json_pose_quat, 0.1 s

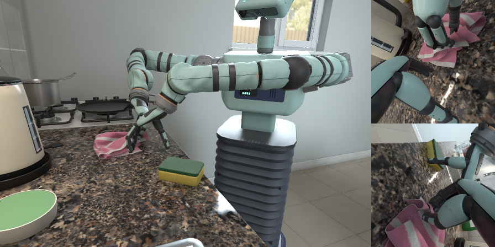R 480 -307 38, 34 -12 -93, 62 77 13, 3, tips 13 33 103, 17 48 105, 3 49 105. L 529 -228 32, 6 11 -99, -47 88 7, 81, tips 13 10 103, 18 -88 105, 4 -89 106. Camera 1005 99 266, -87 -40 -28, -42 91 2
{"right": {"position": [0.480, -0.307, 0.038], "rotation": [0.186, 0.339, 0.922, 0.003], "gripper": 0.003, "thumb": [0.013, 0.033, 0.103], "index": [0.017, 0.048, 0.105], "middle": [0.003, 0.049, 0.105]}, "left": {"position": [0.529, -0.228, 0.032], "rotation": [0.041, -0.241, 0.969, 0.045], "gripper": 0.081, "thumb": [0.013, 0.010, 0.103], "index": [0.018, -0.088, 0.105], "middle": [0.004, -0.089, 0.106]}}

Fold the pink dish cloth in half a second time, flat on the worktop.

{"right": {"position": [0.479, -0.306, 0.036], "gripper": 0.000, "thumb": [0.013, 0.037, 0.102], "index": [0.017, 0.044, 0.104], "middle": [0.003, 0.047, 0.105]}, "left": {"position": [0.529, -0.228, 0.033], "rotation": [0.051, -0.235, 0.969, 0.049], "thumb": [0.013, 0.010, 0.104], "index": [0.018, -0.090, 0.104], "middle": [0.004, -0.090, 0.106]}}
